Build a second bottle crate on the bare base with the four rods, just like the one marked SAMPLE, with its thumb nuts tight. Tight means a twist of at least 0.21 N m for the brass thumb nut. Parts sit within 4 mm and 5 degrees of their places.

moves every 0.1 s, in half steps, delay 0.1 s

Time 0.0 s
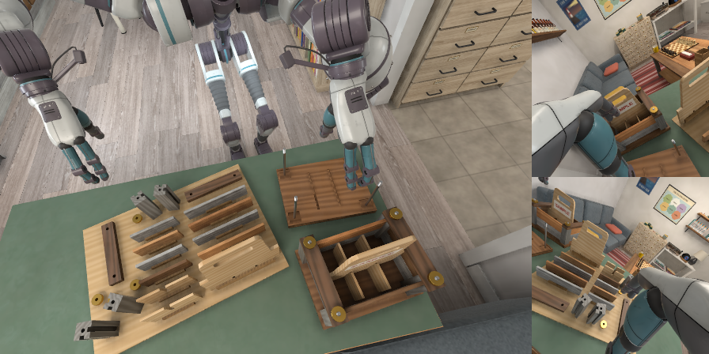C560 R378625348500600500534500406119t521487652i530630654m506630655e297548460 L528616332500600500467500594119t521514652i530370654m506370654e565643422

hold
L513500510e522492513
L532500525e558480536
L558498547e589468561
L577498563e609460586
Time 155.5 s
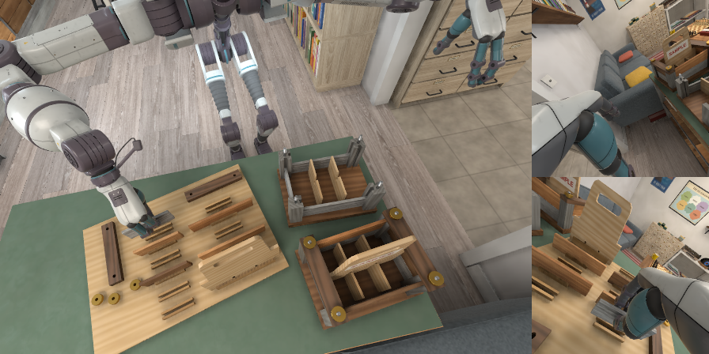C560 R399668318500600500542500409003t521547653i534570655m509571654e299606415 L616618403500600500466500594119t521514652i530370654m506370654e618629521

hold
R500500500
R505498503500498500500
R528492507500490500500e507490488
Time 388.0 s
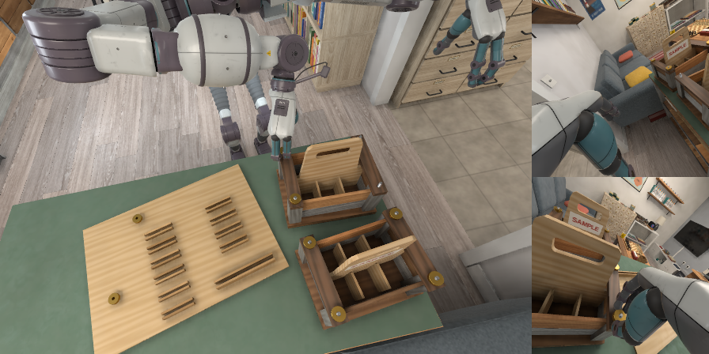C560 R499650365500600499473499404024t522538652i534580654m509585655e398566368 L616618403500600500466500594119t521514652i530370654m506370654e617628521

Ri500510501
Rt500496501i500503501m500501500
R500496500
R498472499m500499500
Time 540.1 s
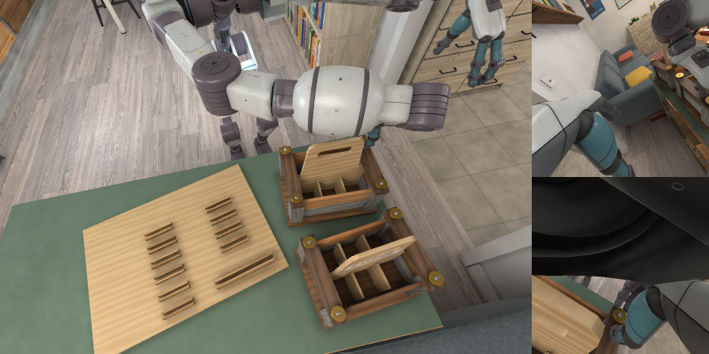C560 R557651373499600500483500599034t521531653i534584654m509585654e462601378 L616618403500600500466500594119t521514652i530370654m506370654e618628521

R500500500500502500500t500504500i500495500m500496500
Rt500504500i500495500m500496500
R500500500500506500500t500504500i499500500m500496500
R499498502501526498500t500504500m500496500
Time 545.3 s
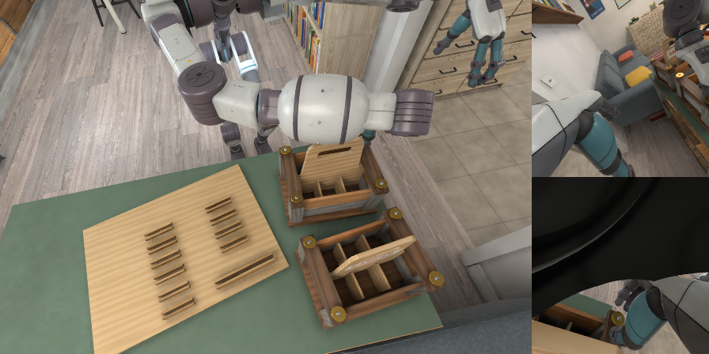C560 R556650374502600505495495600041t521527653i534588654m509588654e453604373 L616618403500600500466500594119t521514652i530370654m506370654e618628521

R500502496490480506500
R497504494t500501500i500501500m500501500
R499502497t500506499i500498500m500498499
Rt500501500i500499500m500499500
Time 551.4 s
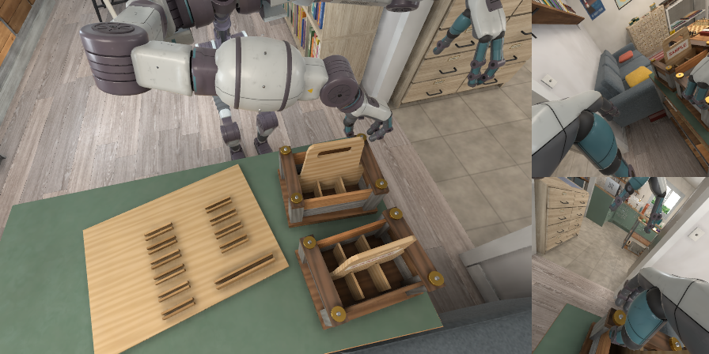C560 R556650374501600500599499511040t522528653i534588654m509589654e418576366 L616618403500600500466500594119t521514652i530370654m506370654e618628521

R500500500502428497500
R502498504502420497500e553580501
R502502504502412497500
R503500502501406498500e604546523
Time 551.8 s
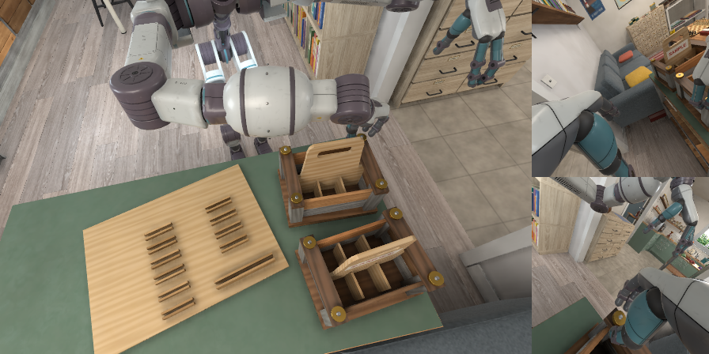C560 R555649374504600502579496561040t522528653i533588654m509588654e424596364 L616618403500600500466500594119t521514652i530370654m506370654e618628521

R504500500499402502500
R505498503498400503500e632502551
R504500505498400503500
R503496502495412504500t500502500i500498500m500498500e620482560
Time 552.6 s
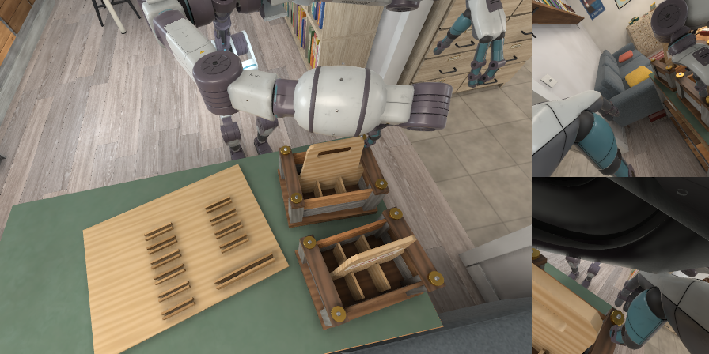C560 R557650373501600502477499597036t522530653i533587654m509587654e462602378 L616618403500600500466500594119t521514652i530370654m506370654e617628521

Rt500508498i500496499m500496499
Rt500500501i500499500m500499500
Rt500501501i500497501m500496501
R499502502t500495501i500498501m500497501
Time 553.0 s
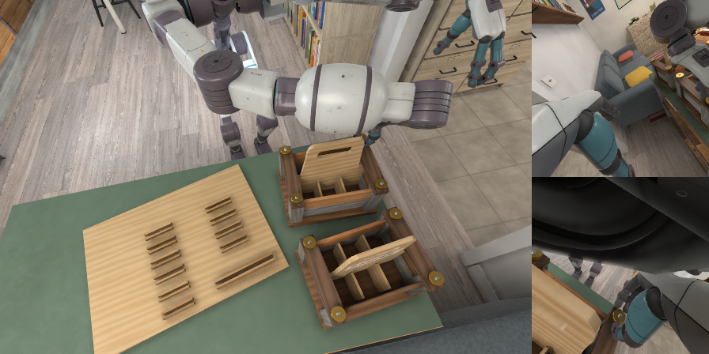C560 R556650373500600500477500597027t522536652i533583654m509583653e463601379 L616618403500600500466500594119t521514652i530370654m506370654e617628522

R499504502500502500500i500496500m500496500
Rt500498500i500494500m500495500
R500500500500502500500i500495500m500495500
Ri500495500m500495500
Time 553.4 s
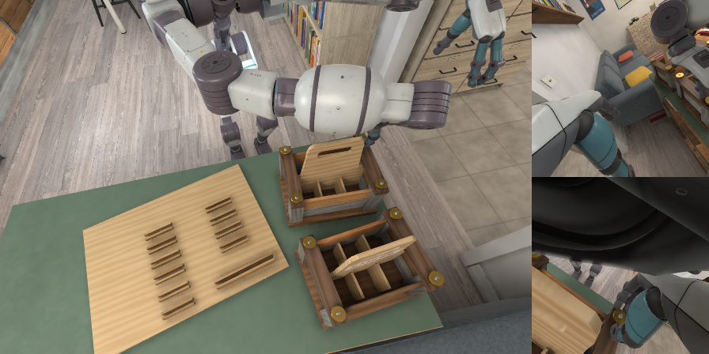C560 R556650373500600500478500597028t522532653i534580655m509580654e462601378 L616618403500600500466500594119t521514652i530370654m506370654e617628522

R500500500500508500500t500502500i500498500m500499500
R500500500502532501500t501511498i499494498m500496498
R498498499502554501500t502522494i498489496m499491496e443502467
R497498498503566499500t503532489i497484494m499486493
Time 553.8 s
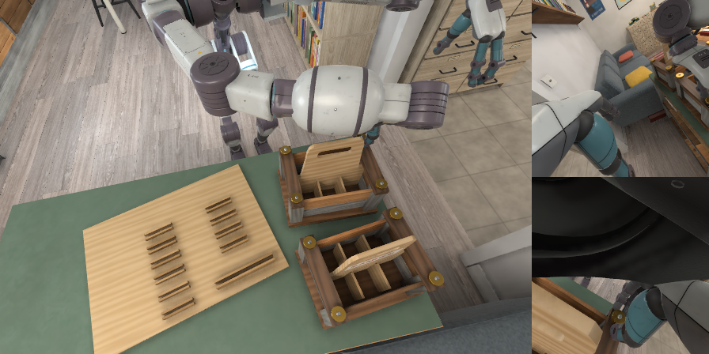C560 R556650374499600500488500599023t521533653i534577655m509576654e459602377 L616618404500600500466500594119t521514652i530370654m506370654e617628522

R496496500503570499500t505532488i497483494m499486493e415500460
R497494501504570498500t505532489i498482494m499485494
R496494502502568497500e411492467
R495496504502568497500
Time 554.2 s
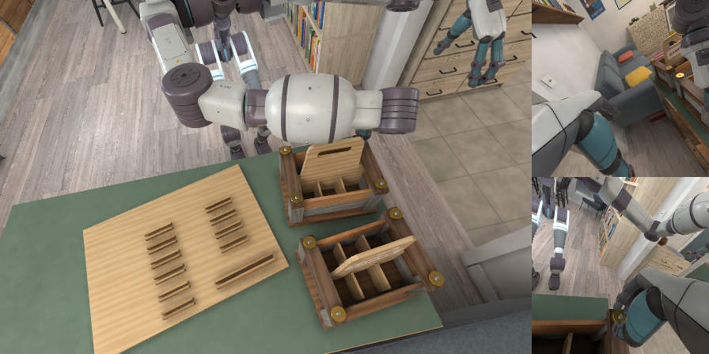C560 R556651373499600501538500593018t520537652i533576654m509574653e443602369 L616618403500600500466500594119t521514652i530370654m506370654e617628522

R495496504502568497500t506533488e419476476
R495496504502568497500
R495496504502568497500e428454488
R496496507502568497500
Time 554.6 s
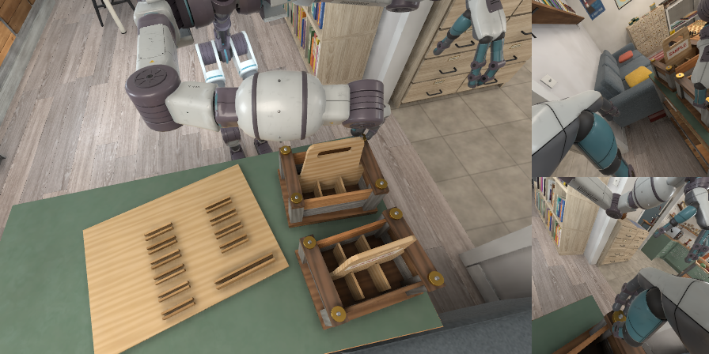C560 R556650373500600501578499562017t520537653i535574654m508574654e427597364 L616618403500600500466500594119t521514652i530370654m506370654e617628521

R496496507501566498500e454424503
R495496504501560498500e472414512
R496496502500556500500t507531488m500484492
R496498502500554500500e502400529
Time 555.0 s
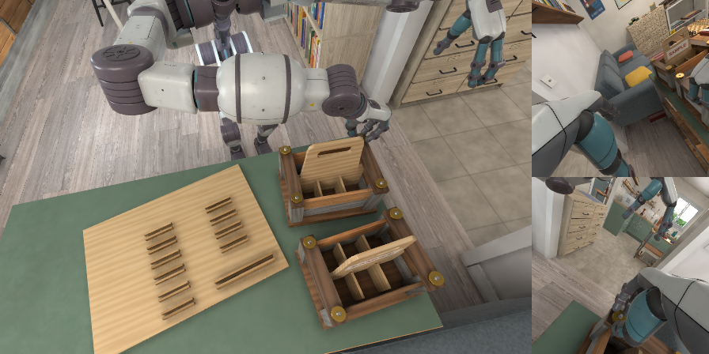C560 R556650374502600502598498518016t520538652i535574654m508575654e418581365 L616618403500600500466500594119t521514652i530370654m506370654e617628521

R496498502500552500500
R497496501499550502500e513436526
R499498502499546502500e512476511
R501498503499528502500e509502501
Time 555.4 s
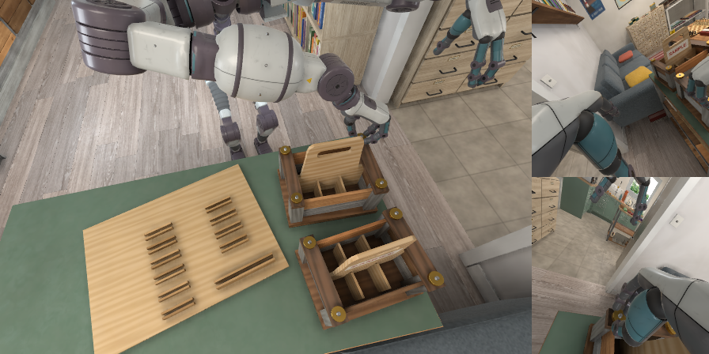C560 R556650373502600501598499479016t522538652i536575655m508575654e419564371 L616618403500600500466500594119t521514652i530370654m506370654e618628521

R502500504498510503500e505506499
hold
Rt505530489i495483493
hold
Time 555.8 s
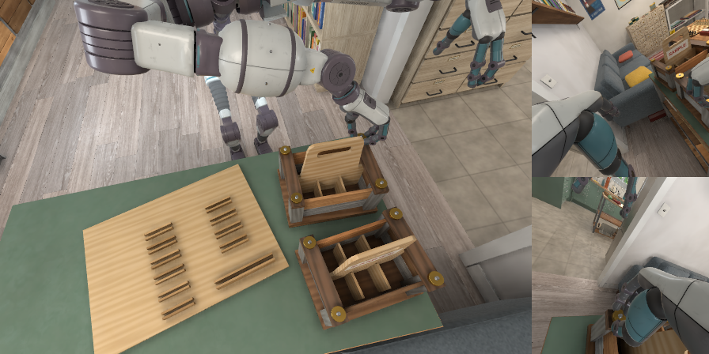C560 R556650374500600501594500467016t522538652i536575655m508575654e421564370 L616618403500600500466500594119t521514652i530370654m506370654e617628521

hold
R499498502499498502500t503522493i497488496m500489495
R499496502500494500500t501507499i499496499m500497499
Rt500499500i501500500m500501500
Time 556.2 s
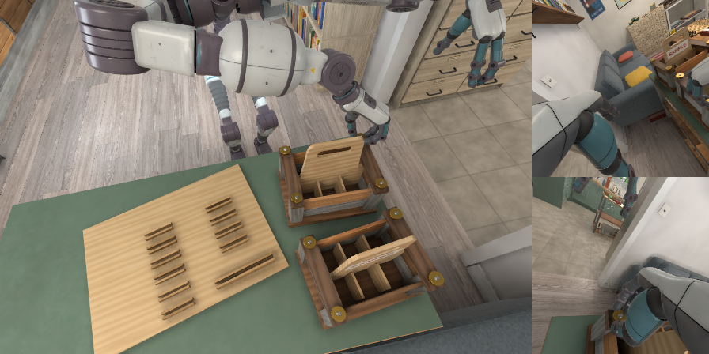C560 R556650374500600500595500468017t522538652i534575654m508575654e421564371 L616618403500600500466500594119t521514652i530370654m506370654e618628521

hold
Rt500500499i500500499m500501500
R501498503t500499500i499500500
Rt500497500i499503500m500502500
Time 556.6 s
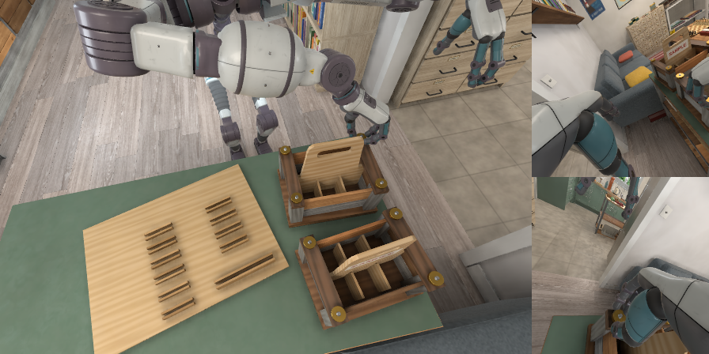C560 R556650374500600500595500470021t522536653i536577655m508577655e420565370 L616618403500600500466500594119t521514652i530370654m506370654e618628521

Rt500493500i499509500m500508499
Rt500491500i500513499m501513499
Rt500494501i499509500
Ri499503500m501504500
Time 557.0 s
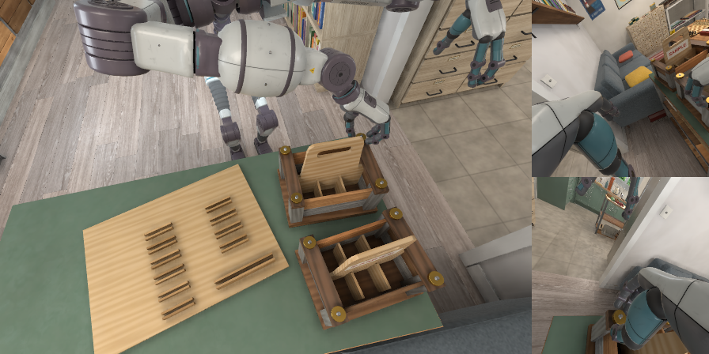C560 R556650374500600500595500470035t522530653i535585654m508585654e420565370 L616618403500600500466500594119t521514652i530370654m506370654e618628521

R500500500500496500500
R500500500500478500500t500501500
R499500497498458499500
R498500496501448498500
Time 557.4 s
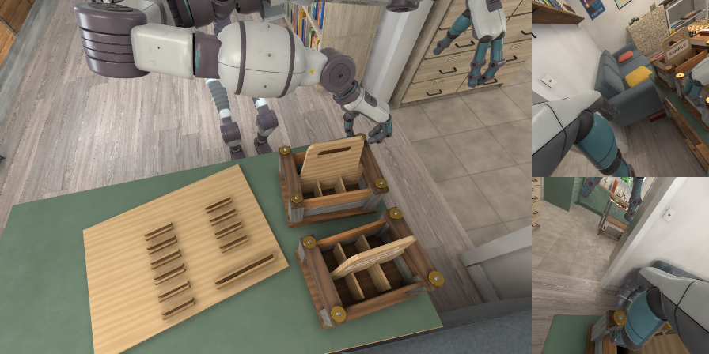C560 R556650374500600500597500477041t521527654i534588654m509589654e419567369 L616618403500600500466500594119t521514652i530370654m506370654e618628521

R498500496502446497500
R498502499502442497500e500586479
R498502499501442498500t500502500i500499500
R500500500501464503500t500505500i500496500m500496501
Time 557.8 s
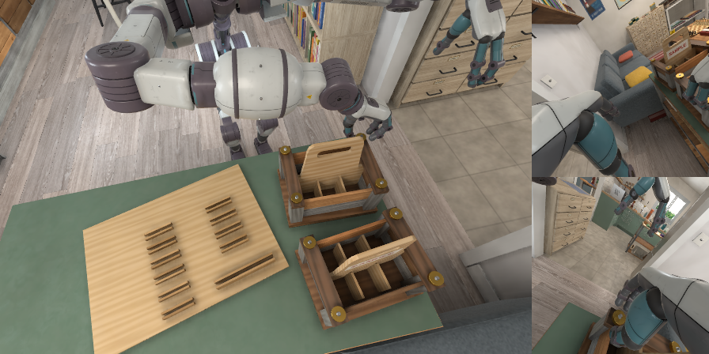C560 R556650374502600500598498518040t522528653i534588654m509589654e417584364 L616618403500600500466500594119t521514652i530370654m506370654e618628521

R502504501t500504500i500496500
R501500503500500504500m500496500
Rt500505499i500498500
R500500500t500501500i500499500
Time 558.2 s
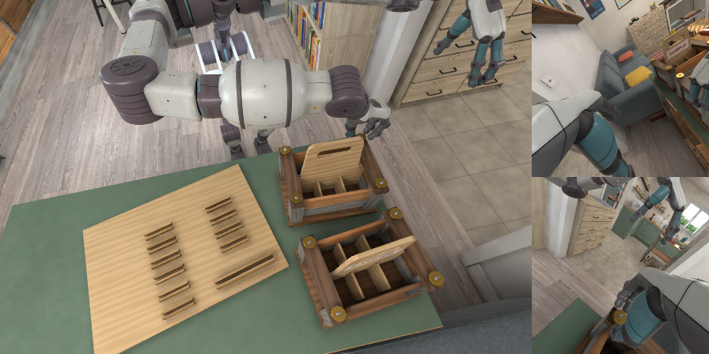C560 R555650374500600500594500533032t522532653i534584654m509585655e419590364 L616618403500600500466500594119t521514652i530370654m506370654e617628521

hold
hold
Rt500499500
Rt500503500i500497500m500497500
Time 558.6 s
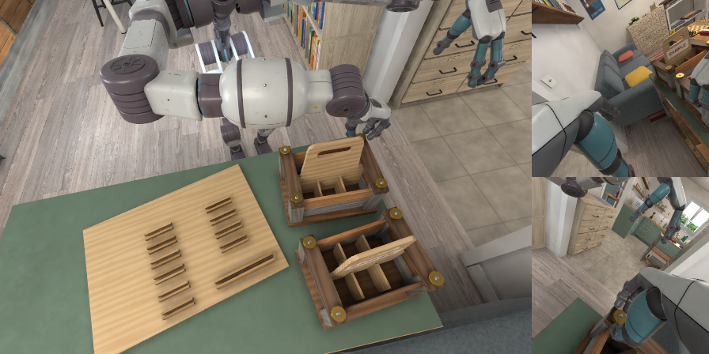C560 R555650374500600500595500532030t522533653i534583654m509584654e420590364 L616618403500600500466500594119t521514652i530370654m506370654e617628521

R501502498t500504500i500496500m500495500
Rt500504500i500496500
Rt500504500i500496500m500495500
Rt500499500i500501500m500495500
R500500500498502499500t500501500i500499500m500499500
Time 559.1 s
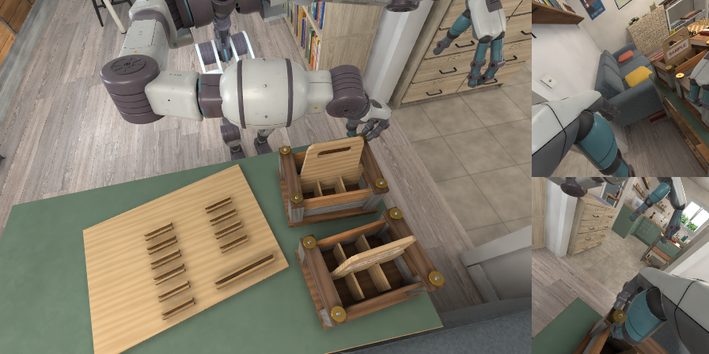C560 R556650374500600500595500532023t522536653i534580655m509580654e420590364 L616618403500600500466500594119t521514652i530370654m506370654e617628521

Rt501514496i499494498m500495497
Rt502525492i498488496m499491495
R500500500501510498500t502521493i499490497m499491496
R501498503501526498500t502523493i499489497m499490496
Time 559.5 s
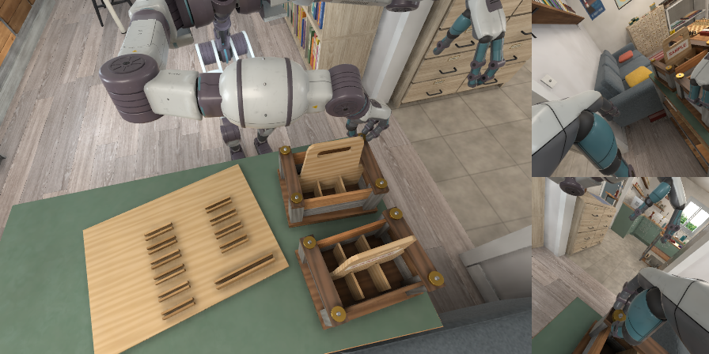C560 R556650374500600499595500532020t522538653i533579654m509578654e419589364 L616618403500600500466500594119t521514652i530370654m506370654e617628521

R501498503501538498500t503526491i498488496m500489495e488444509
R501498503501542498500t505529490i497486496m500487495
R500498500500542500500t507533487i497486495m499485493
R500498500500542500500
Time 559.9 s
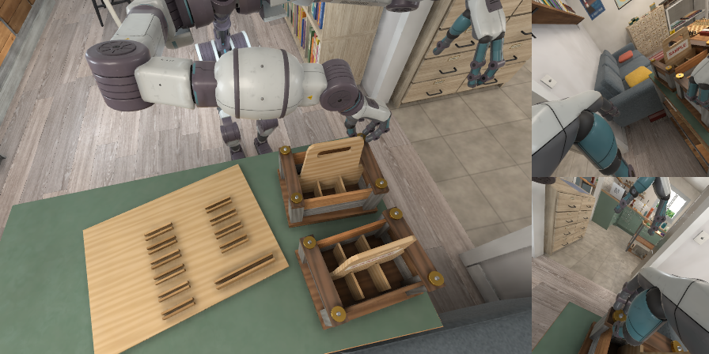C560 R555650374501600501600499507019t519538653i534577654m509579654e417580365 L616618403500600500466500594119t521514652i530370654m506370654e617628521

R502498501498542499500i498486495e509428524
R503498499498542499500
R503498499500532500500
R501498498499516502500e510490506
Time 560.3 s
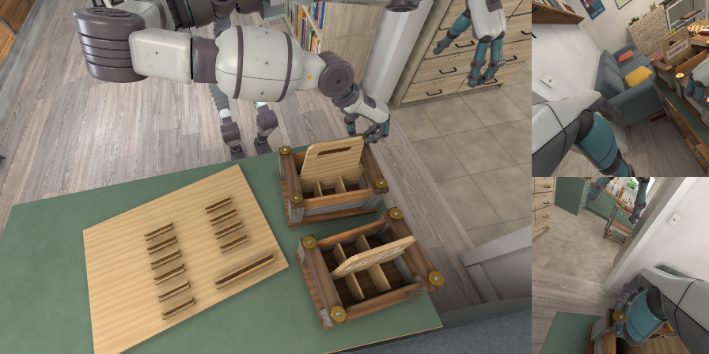C560 R556650374501600500597499476019t518538652i534577654m508579654e419566370 L616618403500600500466500594119t521514652i530370654m506370654e617628521

R501498498499506502500
Rt510532488m500483493
hold
hold
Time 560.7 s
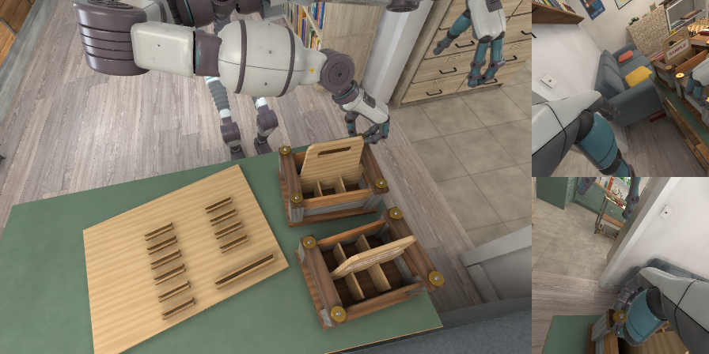C560 R556650374501600500595499470019t518539652i534576654m508579654e420565370 L616618403500600500466500594119t521514652i530370654m506370654e618628521

R501498498499498502500t503516495i499494498m499491497
R501496498500494500500t495499500i500501500m499500500
Rt495499500
R499498497500498500500t495499500i500501500m500501500
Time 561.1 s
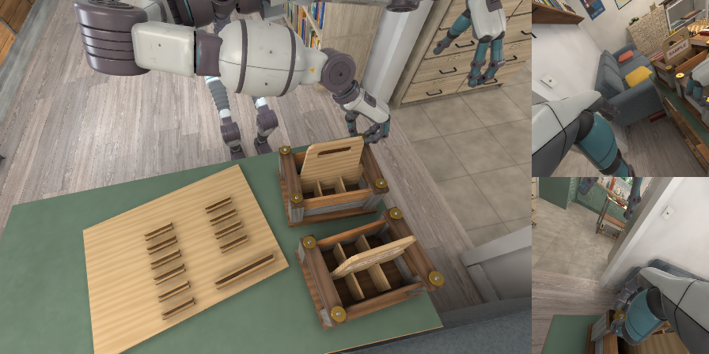C560 R556650374500600500596500472019t522538653i534576654m509580654e420565370 L616618403500600500466500594119t521514652i530370654m506370654e618628521

Rt497500499i500501500
Rt498499499i500502500m500501499
Rt499495499i500505500m500505499
Rt501490500i500510500m500509500
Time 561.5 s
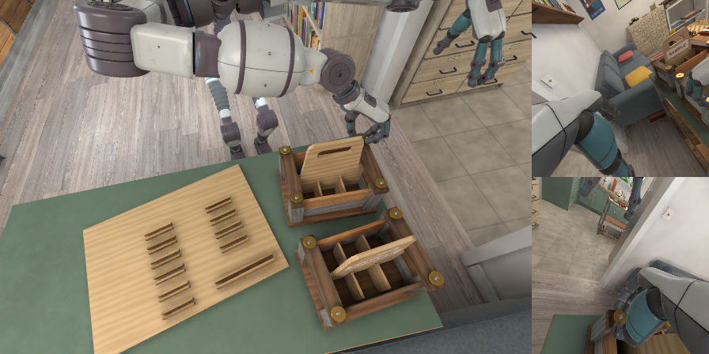C560 R556650374500600500596500472024t519536653i534578654m509581654e420566370 L616618403500600500466500594119t521514652i530370654m506370654e618628521

R500500500t502491501
Rt503496501i500505501m500503501
R500500500500496500500
R500500500500480500500
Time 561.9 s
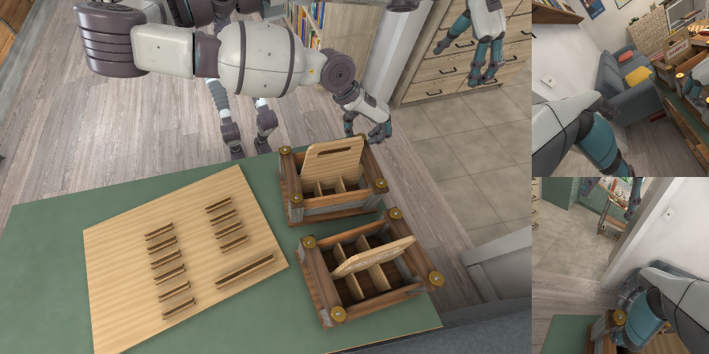C560 R556650374500600500596500472042t520527653i534588654m509590654e420566370 L616618403500600500466500594119t521514652i530370654m506370654e618628521

R499500497501462498500
R499500497501452498500
R498500496501450498500
R500500500501448498500e497576482
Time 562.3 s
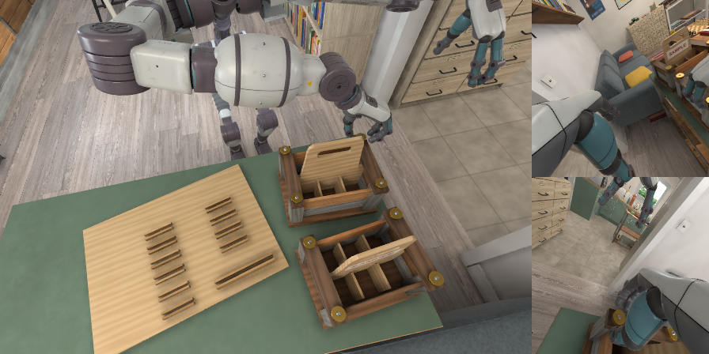C560 R556650374501600499600499496040t521528653i534588655m509589655e417575366 L616618403500600500466500594119t521514652i530370654m506370654e618628521

R500500500501450498500t500503500i500497500m500498500
R500502500502468501500t500502500i500499500m500499500
R500504500501490503500t501508499i499496499m500496499
Rt500501500i500498500m500498500
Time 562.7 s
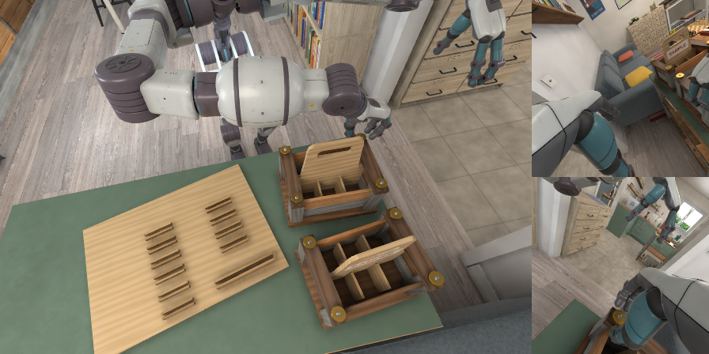C560 R555650374502600500596498529037t521529653i534586655m509587655e418589363 L616618403500600500466500594119t521514652i530370654m506370654e617628522

R501500503499502502500t500502500i500498500m500498500
Rt500507499i500495500m500496499
R500500500t500501500i500499500m500499500
Ri500499500m500499500
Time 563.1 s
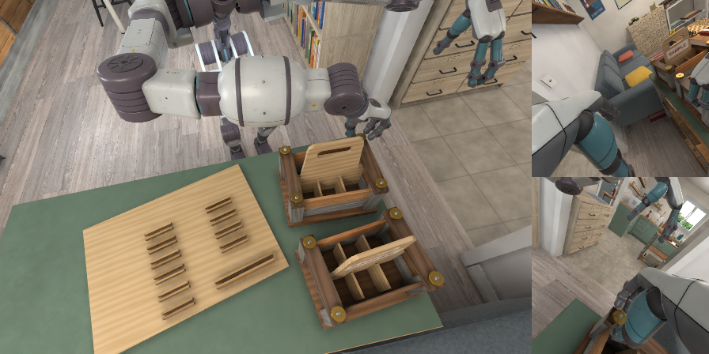C560 R556650374501600500596500529030t522533653i534583655m509585654e419589364 L616618403500600500466500594119t521514652i530370654m506370654e617628521

R500500500t500500501i500497500m500497501
R500502500t500503500i500495500m500495500
Rt500504500i500495500m500495500
Rt500505500i500495500m500498500
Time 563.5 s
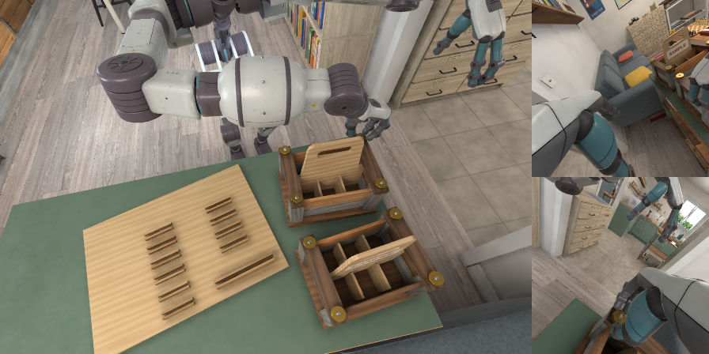C560 R556650374500600500596500529024t522535653i534579655m509581655e419589364 L616618403500600500466500594119t521514652i530370654m506370654e617628521

R500500500500502500500t500504499i499497499m500497499
Rt501517495i498492497m500491496
Rt502524492i498489496m500488495
R500500500500504500500
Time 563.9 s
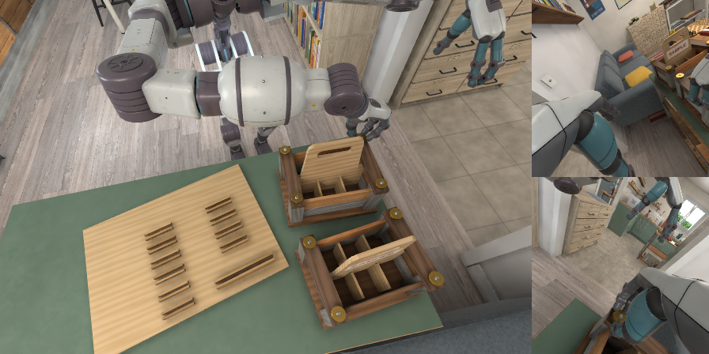C560 R556650374500600500596500528020t521538653i533577655m509579654e419588364 L616618403500600500466500594119t521514652i530370654m506370654e617628521

R500500500500518500500i498488496m499488495e495470504
R500500500501532498500
R499498502501540498500m499489496
R500498500501542498500t505526491i498487496m500487495
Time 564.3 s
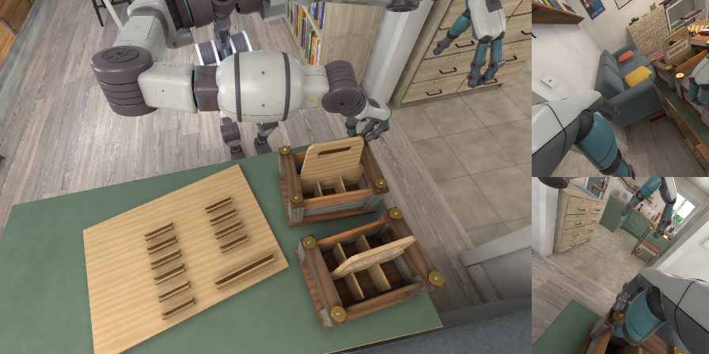C560 R555650374501600500599499516018t519539653i534576654m508578654e418583364 L616618403500600500466500594119t521514652i530370654m506370654e617628521

R501498498500542500500t508529489i498486495m500485494e502430520
R501498498500542500500t510532488i497485495m499483493
R501498498498544499500
R501498498498542499500t511532488e518460517
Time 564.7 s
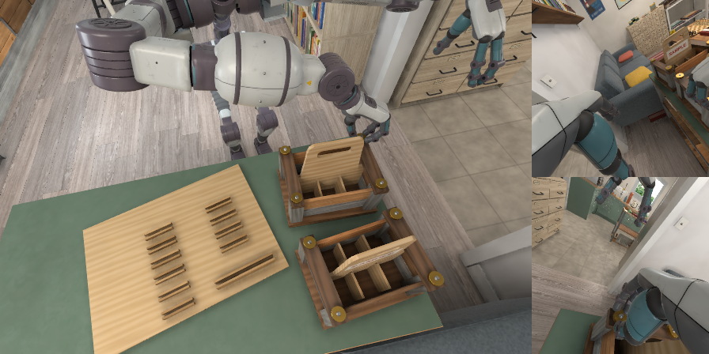C560 R556650374501600501599499485017t517540652i535575654m509579654e418570368 L616618403500600500466500594119t521514652i530370654m506370654e618628521

R501498498499526502500e509490505
R501500498e506512497
R501500498499504502500t513532487e500512496
Re503504499
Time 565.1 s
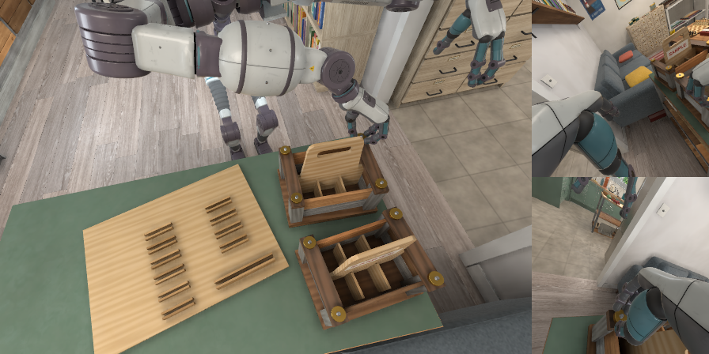C560 R556650374501600500594499466016t516540652i534574654m508579654e420567370 L616618403500600500466500594119t521514652i530370654m506370654e617628521

hold
Rt514532488i497485494
R499500497500500500500t511524492i497489496m500487495
R499500497500498500500t504508498i499496499m500495498
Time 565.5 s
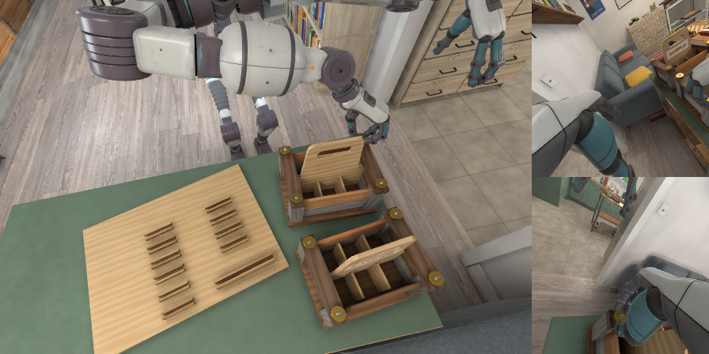C560 R556650374500600500594500466016t516540652i534574654m508579654e420567369 L616618403500600500466500594119t521514652i530370654m506370654e618628521

R501498498500494500500t499500500i499500500m500501500
Rt500499500i500501500
R499498497m500501500
Rt501500500i500501500m500501500
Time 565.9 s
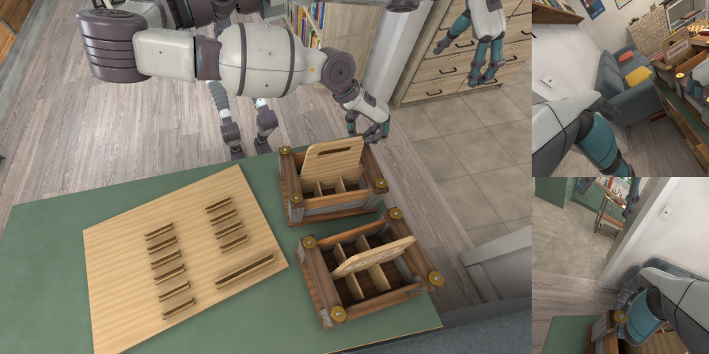C560 R556650374500600499595500469020t515537652i534576655m508580655e420568369 L616618403500600500466500594119t521514652i530370654m506370654e618628521

Rt500498500i499502500m500503500
Rt502493500i499508500m500506500
Rt504489500i499512499m501509500
Rt505492500i499511499m501506499
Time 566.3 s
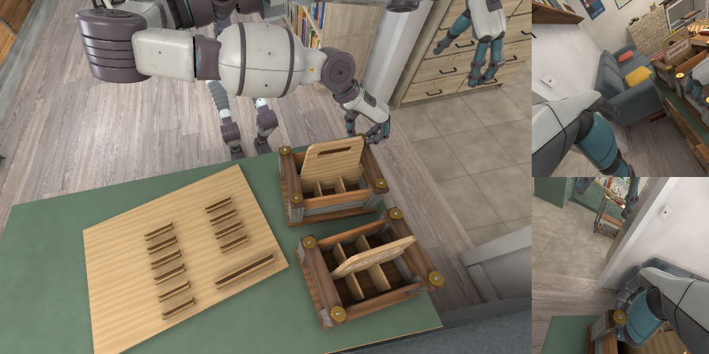C560 R556650374500600499595500469030t517533652i534582655m508585655e420568369 L616618403500600500466500594119t521514652i530370654m506370654e618628521

Rt503496501i500505500m501502500
Rt502500501i500500501
hold
R500486500
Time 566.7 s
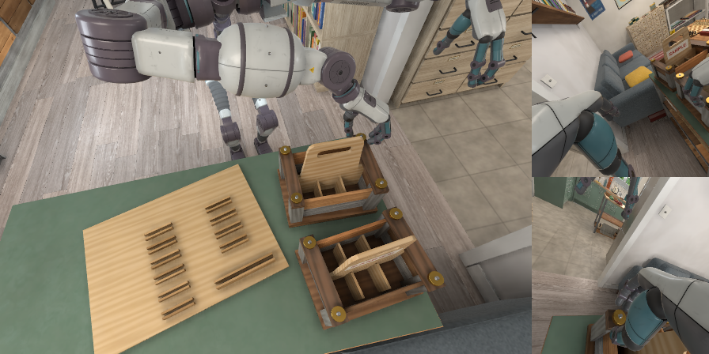C560 R556650374500600499595500469041t521527653i534589655m509588655e420568369 L616618403500600500466500594119t521514652i530370654m506370654e618628521

R500458500e494480506
R497424510e488458514
R490398529e482444519
R486388548e480440523
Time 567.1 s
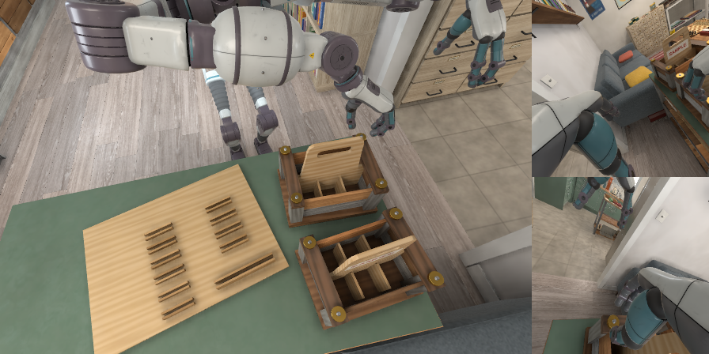C560 R555638375500600499595499469040t521528654i534588655m509588655e418563370 L616618403500600500466500594119t521514652i530370654m506370654e617628521

R485388558e477466512
R481410568e485500498
R476446577e490510494
R479484569e492502498
